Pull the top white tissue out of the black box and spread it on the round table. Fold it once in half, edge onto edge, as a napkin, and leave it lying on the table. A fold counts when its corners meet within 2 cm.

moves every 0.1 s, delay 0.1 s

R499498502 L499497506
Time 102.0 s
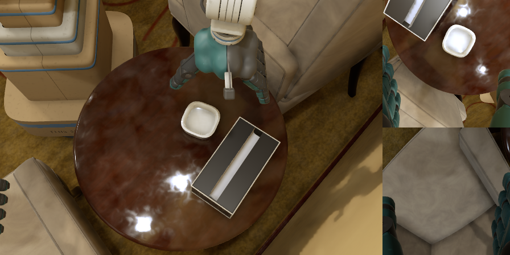C571 R381687272500600499600500506156t500404681i543593684m514593684r486593684l457593684e343651340 L513688344499600500400499494156t500597680i543407683m514407683r486407683l457407683e518609426

R499496502 L500495505e505515501
R499491502e502486500 L500490505e504514501
R498485502e502478501 L500484505499500500500e505514502
R498479502e502471501 L500478506e505514502
R498475502e502467501 L500474506e504511501
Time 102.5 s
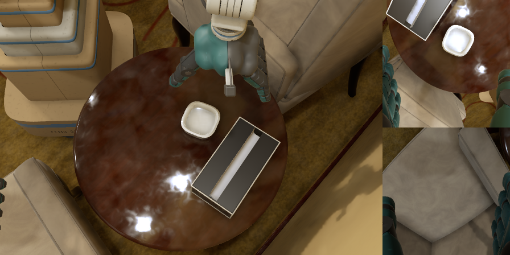C571 R381683272500600499600500506156t500404681i543593684m514593684r486593684l457593684e343647341 L513684344499600500400499494156t500597680i543407683m514407683r486407683l457407683e519608427

R499474502e502467500 L499474505e504509499
R499479502e502471501 L500479504e503511498
R499484502e502475501 L500483504e503514497
R499484502499500500500e502475502 L500483504e502513497
R499482502e502472502 L499481503e502511496
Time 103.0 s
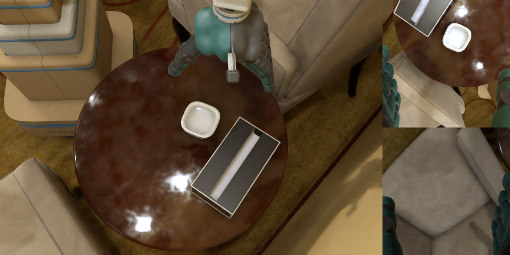C571 R381672272500600500600500506156t500404681i543593684m514593684r486593684l457593684e343634341 L513673344499600500400499494156t500597680i543407683m514407683r486407683l457407683e520606428

R498479503e502469501 L499479504e501508495
R498479503e502468501 L500479504e500506495
R498479502e502467501 L500479503e500506494
R498479502e503466501 L499478503e499504494
R499478503e503466501 L499477503e499502494
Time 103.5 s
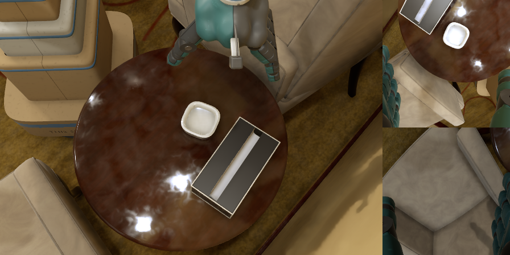C571 R381661271500600499600500506156t500404681i543593684m514593684r486593684l457593684e343621343 L513662344499600500400499494156t500597680i543407683m514407683r486407683l457407683e520603427

R499476503e503465501 L499476502e499500493
R498477503e503465500 L499477502e498499493
R498477503e503464500 L499477503e498498493
R498478503500500499500e503465500 L500477503e498497493
R498481503e503466501 L500479502e498498493
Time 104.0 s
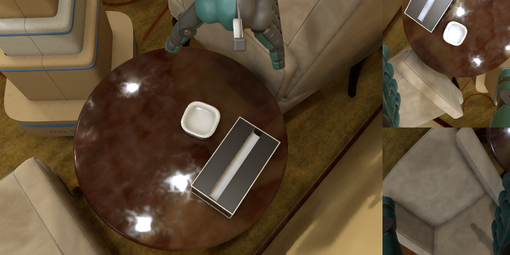C571 R381649272500600499600500506156t500404681i543593684m514593684r486593684l457593684e343607344 L513650344499600500400499494156t500597680i543407683m514407683r486407683l457407683e520596427

R498487503500500500500e504471501 L499485502e497502493
R498493503 L499492502
hold
hold
hold
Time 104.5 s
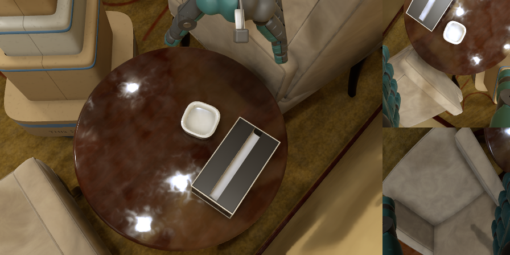C571 R381645271500600499600500506156t500404681i543593684m514593684r486593684l457593684e344599344 L513646344499600500400499494156t500597680i543407683m514407683r486407683l457407683e520592426

hold
hold
hold
L498500501499500500500
L495503499498499502500
L492507497496499503500
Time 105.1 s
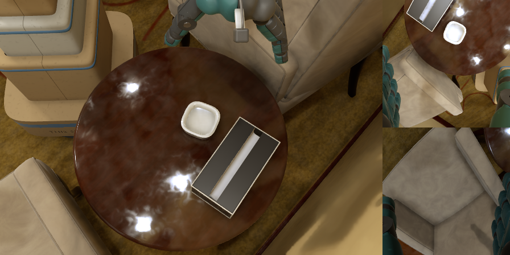C571 R381645271500600499600500506156t500404681i543593684m514593684r486593684l457593684e343599344 L513646344499600500400499494156t500597680i543407683m514407683r486407683l457407683e520592426

L489511494495499504500
L486515492493498506500
L483517490492497507500
L480518490491496508500
L477520488490495510500
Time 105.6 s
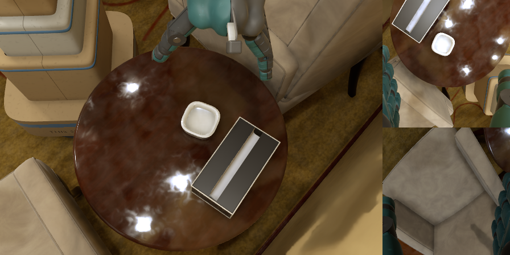C571 R381645271500600499600500506156t500404681i543593684m514593684r486593684l457593684e343599344 L506654339490599490401489491156t500597680i543407683m514407683r486407683l457407683e519596429

L476520488489493512500
L475519488488492513500
L475517488487491514500
L475515489487489515500
L477513490487487516500
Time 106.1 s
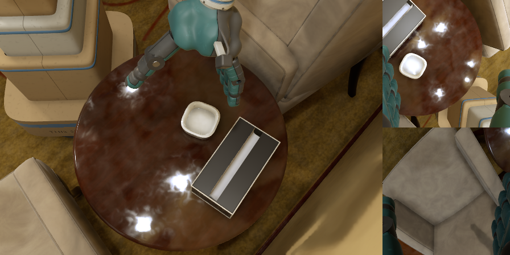C571 R381645271500600499600500506156t500404681i543593684m514593684r486593684l457593684e343599344 L493666331471590468408465483156t500597680i543407683m514407683r486407683l457407683e519603435

L480509491487486516500
L484506492487484517500
L488503494487483517500
L494500497487481517500
L500498500488480517500
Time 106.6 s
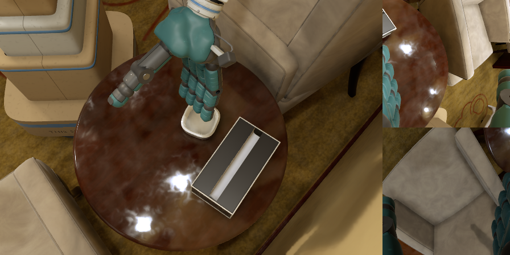C571 R381645271500600499600500506156t500404681i543593684m514593684r486593684l457593684e343599344 L483671325460568439430434472156t500597680i543407683m514407683r486407683l457407683e516610447

L506497502488480516500
L512496505489479515500
L517495509490479514500
L520494512490479513500
L522495514491480512500
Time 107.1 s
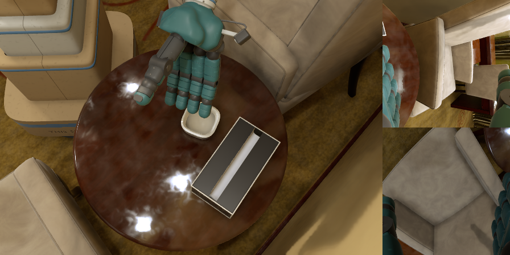C571 R381645272500600499600500506156t500404681i543593684m514593684r486593684l457593684e343598344 L489670326474542413466412468156t500597680i543407683m514407683r486407683l457407683e513613461

L525496517492480510500
R499498503 L525496518492481509500
L524496519493483508500
L523496520494485506500
L521497519495486505500
